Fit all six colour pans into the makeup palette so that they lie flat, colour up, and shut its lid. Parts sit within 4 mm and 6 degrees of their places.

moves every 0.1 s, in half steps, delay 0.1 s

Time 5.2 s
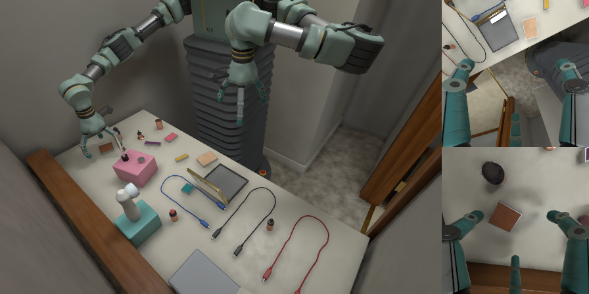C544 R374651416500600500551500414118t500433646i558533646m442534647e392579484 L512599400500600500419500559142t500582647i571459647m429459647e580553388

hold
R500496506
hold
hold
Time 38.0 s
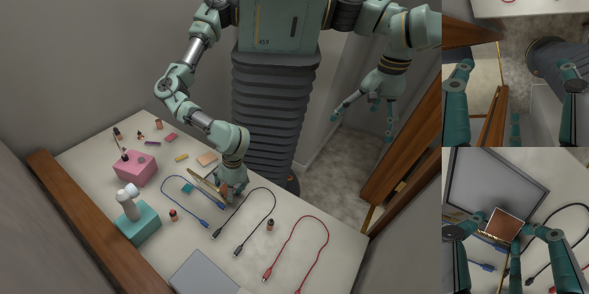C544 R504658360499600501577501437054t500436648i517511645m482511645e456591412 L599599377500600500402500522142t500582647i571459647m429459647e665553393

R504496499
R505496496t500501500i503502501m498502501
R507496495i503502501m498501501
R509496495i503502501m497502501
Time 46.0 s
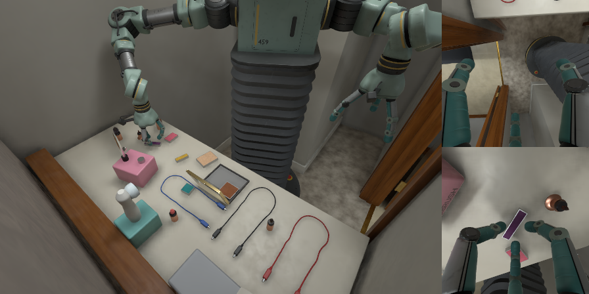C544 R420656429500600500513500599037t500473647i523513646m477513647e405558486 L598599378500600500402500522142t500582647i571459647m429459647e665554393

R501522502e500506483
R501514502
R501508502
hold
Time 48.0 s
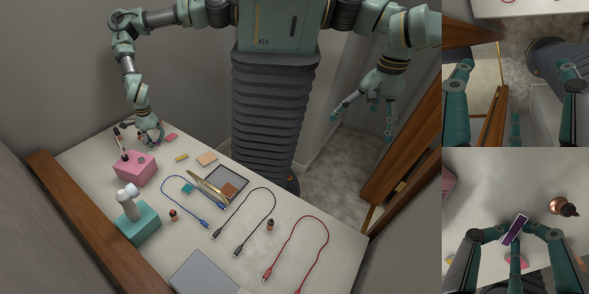C544 R420660429500600500513500599024t500480648i517510647m482511647e405559484 L598599378500600500402500522142t500582647i571459647m429459647e665553393

Rt500503497i498497497m502497497
hold
Rt500508498i495496498m505496498
hold
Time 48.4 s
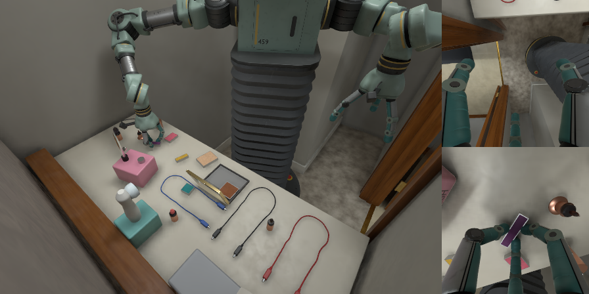C544 R420660429500600500513500599022t500480646i515510645m485510645e405559484 L598599378500600500402500522142t500582647i571459647m429459647e665553393

hold
hold
hold
Rt500505498i499497499m502497499
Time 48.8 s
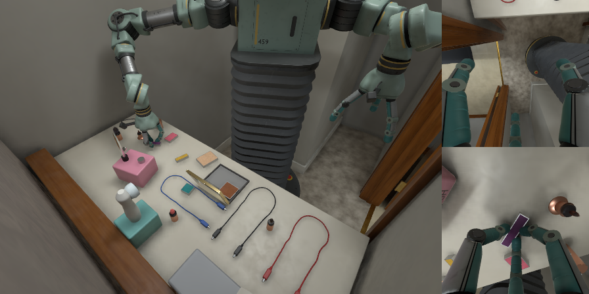C544 R420660429500600500513500599017t500481647i512510645m488510645e405559484 L598599378500600500402500522142t500582647i571459647m429459647e665553393

Rt500502500i500499500m501499500
Rt500499500i501500500m499500500
Rm499500500
hold
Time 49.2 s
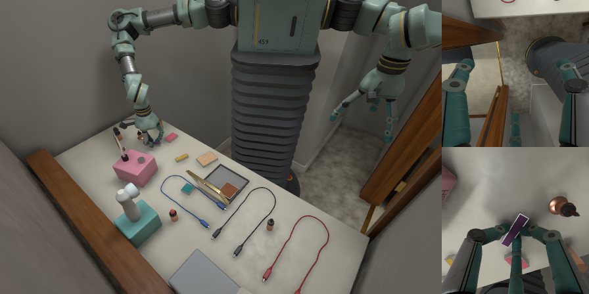C544 R420660429500600500513500599019t500480648i513510645m487510645e405559484 L598599378500600500402500522142t500582647i571459647m429459647e665553393

hold
hold
R503496501
R503492501
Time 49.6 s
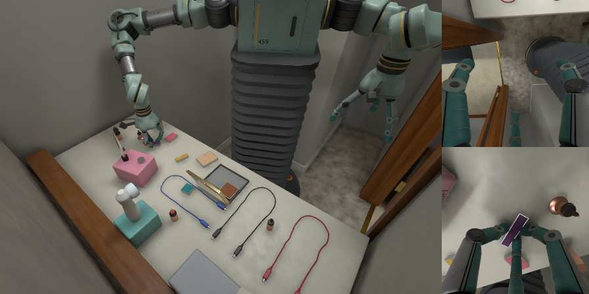C544 R420660429500600500513500599020t500479647i513510645m487510645e405559484 L598599377500600500402500522142t500582647i571459647m429459647e665553393

R503488501
R503484501t500502500
R503482501t500502499
R503480501
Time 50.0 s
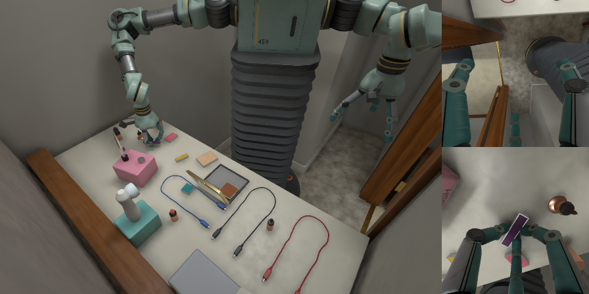C544 R420658429500600500513500599020t500480648i513510645m487510645e405559484 L598599377500600500402500522142t500582647i571459647m429459647e665553393

R501482502
hold
R501492502
Rm499499499
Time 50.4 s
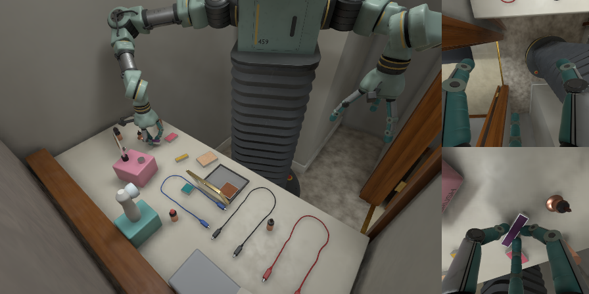C544 R420656429499600500513500599019t500480647i513510645m487511645e405558485 L598599378500600500402500522142t500582647i571459647m429459647e665553393

hold
hold
hold
R506482500500508500500
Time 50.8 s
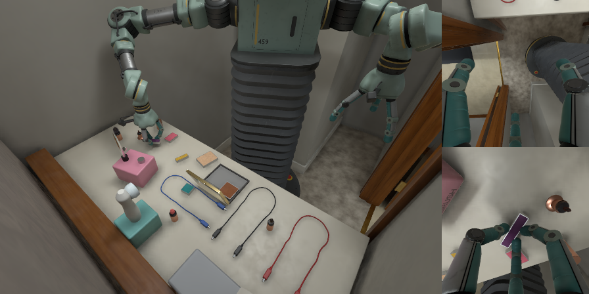C544 R420656429500600500513500599020t500480647i513510645m486510644e405558485 L598599377500600500402500522142t500582647i571459647m429459647e665553393

R514466497500518500500
R525450491500530500500m500499501
R533446484500538500500
R540456482500544500500
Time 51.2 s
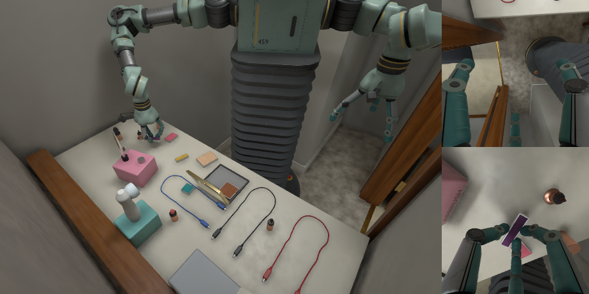C544 R422651428500600500523500597020t500480647i513510645m486510645e405557486 L598599378500600500402500522142t500582647i571459647m429459647e665553393

R545470478500548500500
R549482476500548500500
R551488476500548500500t500502500
R553490475500548500500
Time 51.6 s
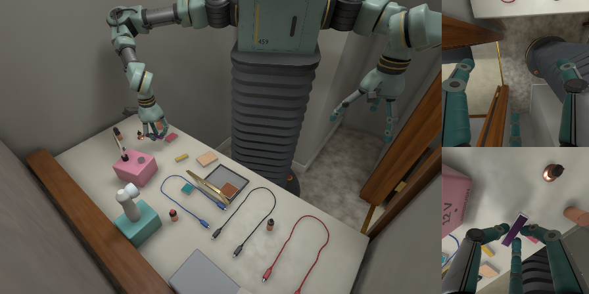C544 R429647424500600500547500588020t500480647i513510645m486510646e405557483 L598599377500600500402500522142t500582647i571459647m429459647e665553393

R557492474500550500500
R558492473498550501500t500502499m501499499
R562492472500550500500e506516445
R562492470500548500500
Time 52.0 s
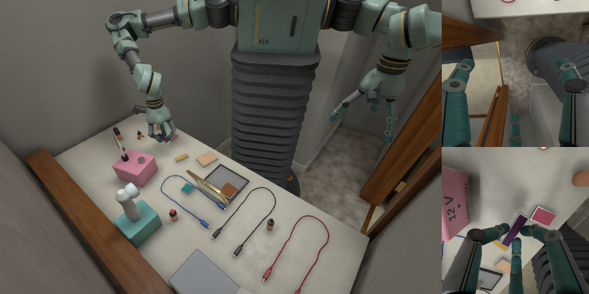C544 R438646420500600500569500572019t500480647i513510645m487510645e405560477 L598599377500600500402500522142t500582647i571459647m429459647e665553393

R561492468500548500500
R560494466500548500500
R560496464500550500500i500499499
R561498462500550500500t500502499
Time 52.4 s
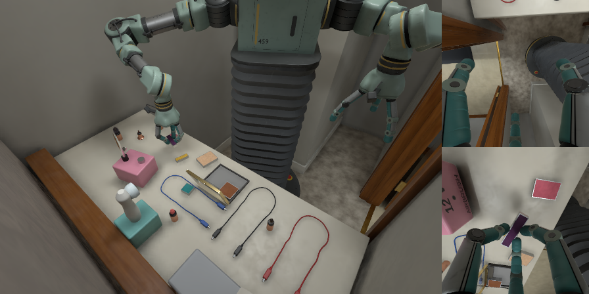C544 R447645415500600500586500552019t500480647i513510645m487510645e406563468 L598599377500600500402500522142t500582647i571459647m429459647e665553393

R560498460498550501500
R561500457500548500500i500499500
R563500457500548500500
R566500453500548500500e532530423
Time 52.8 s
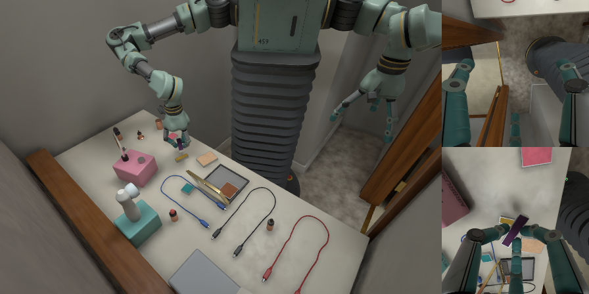C544 R457645408500600500596500527019t500480647i513510645m487510645e409567458 L598599377500600500402500522142t500582647i571459647m429459647e665553393

R569500450500548500500m500498500
R570500446498548501500
R569502444498548501500
R569504444498550501500
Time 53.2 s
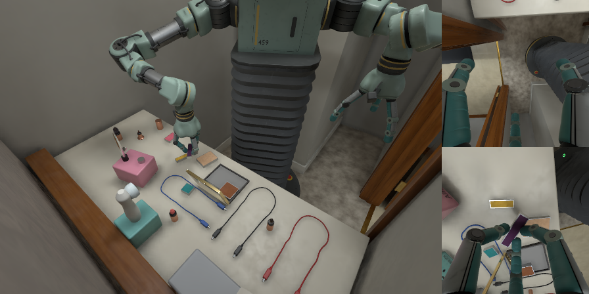C544 R467646399499600500600501500019t500480647i513510645m487510645e415572446 L598599377500600500402500522142t500582647i571459647m429459647e665554393

R568508446500550500500
R567508449500550500500
R564508452500548500500
R559508456498548501500i500499501
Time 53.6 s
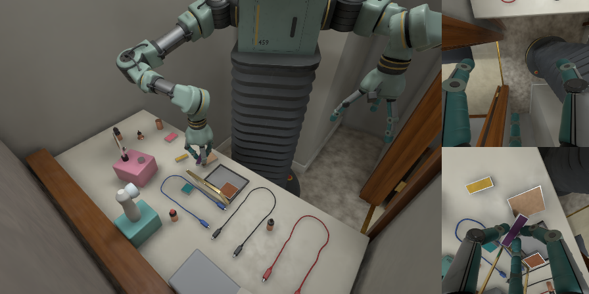C544 R478647391499600501596501473019t500480647i513510645m487510645e423578435 L598599377500600500402500522142t500582647i571459647m429459647e665554393

R552510461497548499500
R542518468499546498500m500499500
R532524472499542498500
R524528479500534500500
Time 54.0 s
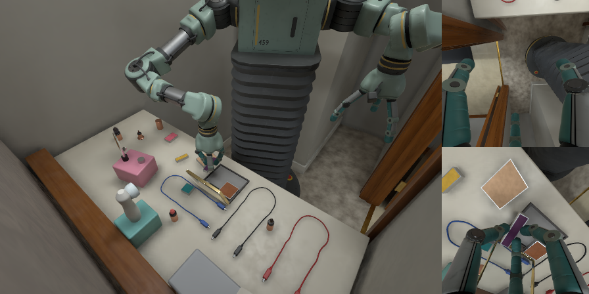C544 R486649384500600500586500449019t500480647i513510646m487510645e431583428 L598599377500600500402500522142t500582647i571459647m429459647e665554393

R516524484498526501500i500498499
R509516490498516501500
hold
hold
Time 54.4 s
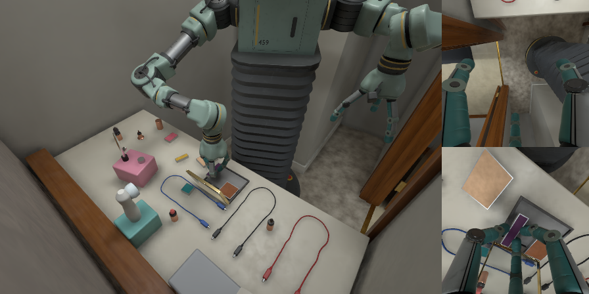C544 R489653381500600500578500438019t500480647i513510645m487510645e435587426 L598599377500600500402500522142t500582647i571459647m429459647e665554393

Rm501499499
R499498503500500500500
hold
hold
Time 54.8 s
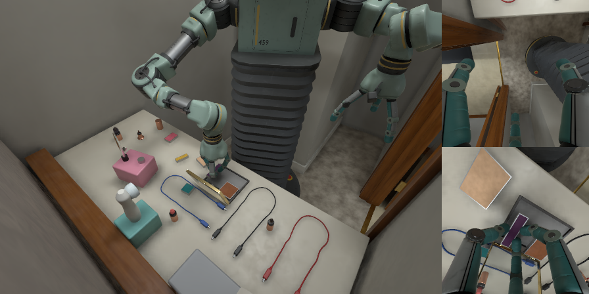C544 R489654381500600500578500437019t500480647i513510645m487510645e435588426 L598599377500600500402500522142t500582647i571459647m429459647e665554393

Ri500499500
R497498503
hold
hold
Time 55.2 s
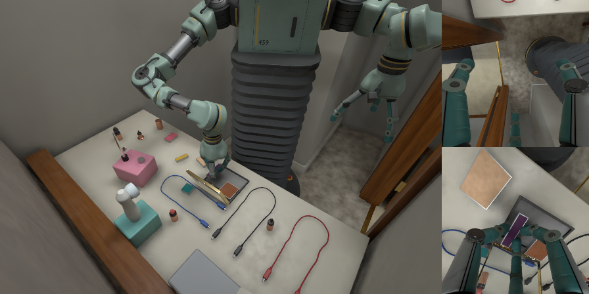C544 R489654381500600500578500437019t500480647i513510645m487510645e435588426 L598599377500600500402500522142t500582647i571459647m429459647e665554393

Rm500499500
Ri499500499
hold
hold
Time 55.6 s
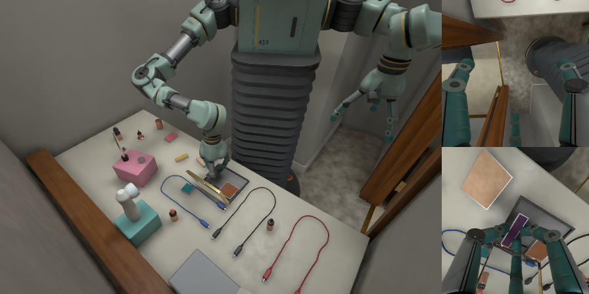C544 R489654381500600500578500437019t500480647i513510645m487510645e435588426 L598599377500600500402500522142t500582647i571459647m429459647e665554393

hold
R499502503i500499500m500498500
R497506503
R497508503
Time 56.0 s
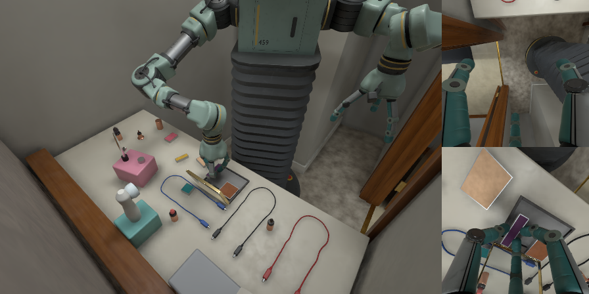C544 R489654381500600500578500437019t500480647i513511645m487510645e435588426 L598599377500600500402500522142t500582647i571459647m429459647e665554393

R495510504
R495510504500502500500
R495510504
Ri500498500
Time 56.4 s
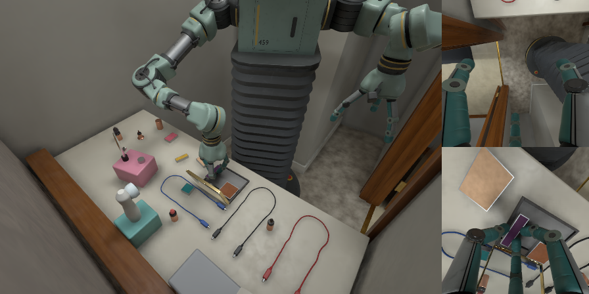C544 R488656381500600500577501437019t500480647i513511645m487510645e435589427 L598599377500600500402500522142t500582647i571459647m429459647e665554393

hold
hold
hold
R498498501500498500500m500499500
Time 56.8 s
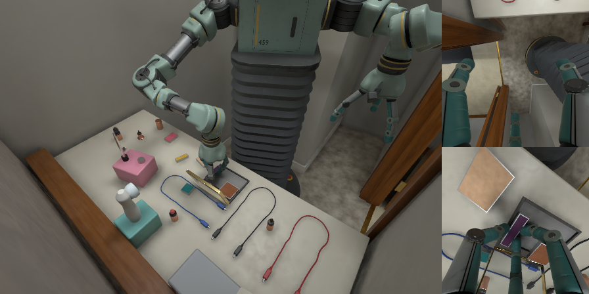C544 R488657381500600500577501436019t500480647i513510645m487510645e435589427 L598599377500600500402500522142t500582647i571459647m429459647e665554393

R498500501500496500500
hold
R501502502500496500500m501499499
hold
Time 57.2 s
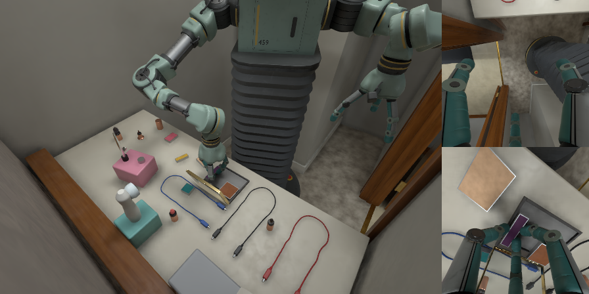C544 R488657381500600500578501438019t500480647i513510645m486510645e435589427 L598599377500600500402500522142t500582647i571459647m429459647e665554393

Rt500502500
hold
hold
hold
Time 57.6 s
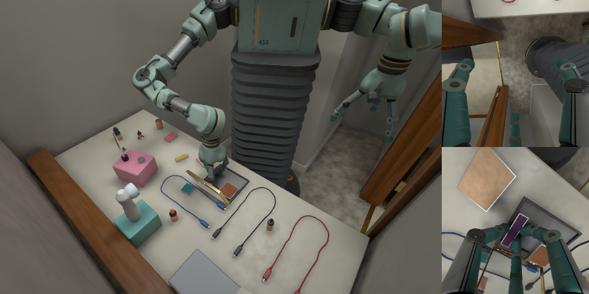C544 R488657381500600501579501438019t500480648i513510645m487510645e435590427 L598599377500600500402500522142t500582647i571459647m429459647e665554393

Rt500502499i500499500
hold
R498498501500502500500m500499500
hold
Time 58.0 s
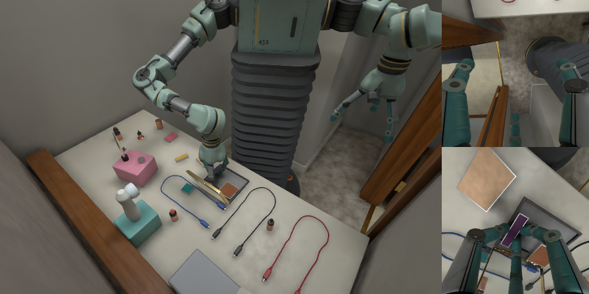C544 R488657381500600501579501438019t500480647i513510645m487510645e435590427 L598599377500600500402500522142t500582647i571459647m429459647e665554393

hold
Rt500502499
R501496502
hold
